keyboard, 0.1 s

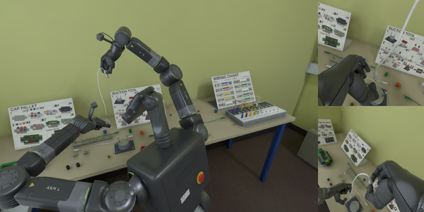R -296 214 811, -22 95 -22, -72 0 70, 2, tips 18 34 106, 18 56 108, 6 45 63, -10 43 56, -22 42 50. L -338 501 772, 56 66 51, 71 -6 -70, 18, tips 17 -24 106, 17 -70 108, 7 -44 74, -10 -40 66, -22 -39 60. Base. Camera 1496, -3 46 89, 100 6 0

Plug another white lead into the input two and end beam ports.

R> x2 L> d3 r1 w3
